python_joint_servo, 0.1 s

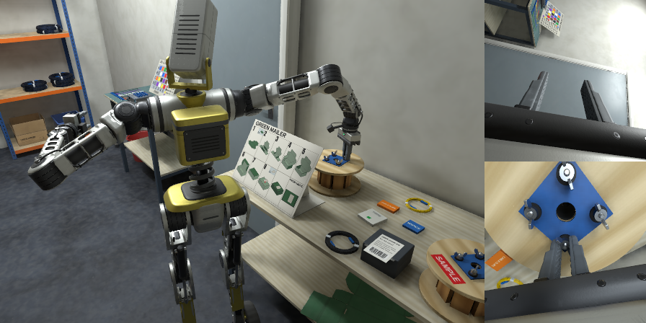R joints 56 131 -108 88 120 -50 39, 7 -660 941, 0 0 -100, 99 -10 0, 14. L joints -52 57 47 120 -26 20 4, 419 394 1128, 91 -41 0, 0 0 100, 50. Torso joints 479. Base. Camera -1119 223 1620, 84 -29 -46, -34 -94 -2
right.servo_j([0.985, 2.279, -1.877, 1.540, 2.088, -0.881, 0.680])
right.gripper.move(0.014)
left.servo_j([-0.911, 0.994, 0.821, 2.090, -0.453, 0.349, 0.077])
left.gripper.move(0.050)
torso.move(0.479)
base.move(0.000, 0.000, 0.000)

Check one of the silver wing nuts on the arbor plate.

right.servo_j([0.985, 2.279, -1.878, 1.539, 2.092, -0.880, 0.690])
right.gripper.move(0.000)
